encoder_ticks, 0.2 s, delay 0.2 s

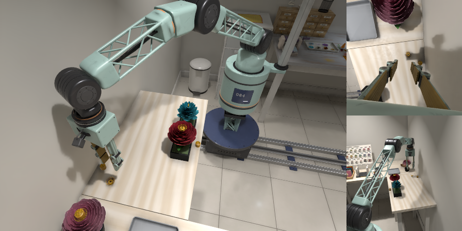R joints 31 60 44 0 77 -16, 930 -534 144, -2 1 -100, -26 -97 -1, 52. Torso joints 21. Base. Camera 1278 -208 788, -69 -17 -70, -23 97 0
2397,2732,2549,2048,2924,1869,52,21,0,0,2048

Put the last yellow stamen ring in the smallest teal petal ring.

2403,2795,2496,2049,2899,1879,52,22,0,0,2048
